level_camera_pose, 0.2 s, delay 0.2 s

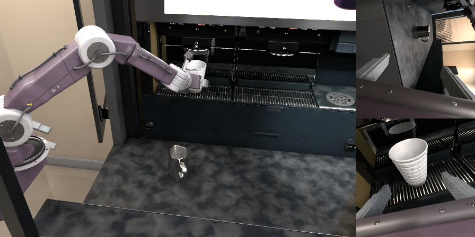R 43 564 1086, 22 49 84, 97 -1 -25, 110. L -478 721 949, 95 26 -20, 17 -91 -39, 110. Camera 857, 0 56 83, 100 1 0
R511641522522549584597499475110 L381680487595526480517409461110

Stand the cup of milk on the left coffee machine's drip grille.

R508638511521550584597500475110
